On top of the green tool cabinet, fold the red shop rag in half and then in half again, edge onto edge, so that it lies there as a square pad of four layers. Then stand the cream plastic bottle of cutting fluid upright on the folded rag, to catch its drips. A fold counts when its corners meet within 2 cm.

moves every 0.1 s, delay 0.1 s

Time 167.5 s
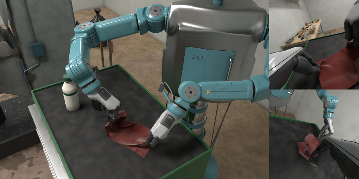C537 R478656411500600500588500452000t514537625i517551626m506545563e448609490 L513662389469594515546501589000t517461626i519448626m507456566e613611407

Lm500499498
hold
Lm500499499
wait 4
L500494504
L500488508
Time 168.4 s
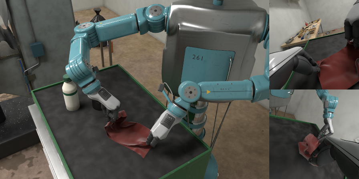C537 R478656411500600500588500452000t514537625i517551626m506545563e448609490 L513662390469594515546501589000t517461626i519448626m507455563e613611407

L503484511
L505482512
L508482515e507487495
L510483519
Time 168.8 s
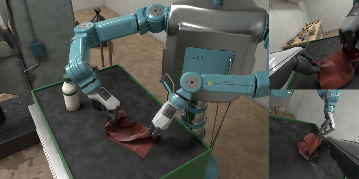C537 R478656411500600500588500452000t514537625i517551626m506545563e448609490 L514655394469594515546501589000t517461626i519448626m507455563e614609406

L511485521
L510487521
L508489515
L505490510
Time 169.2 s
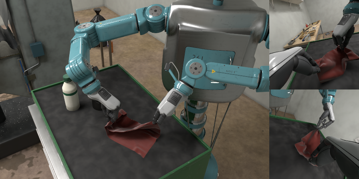C537 R478656411500600500588500452000t514537625i517551626m506545563e448609490 L519649403469594514546502589000t517461626i519448626m507455563e618605404

L500492501
L496494493
L493497488
L492499485
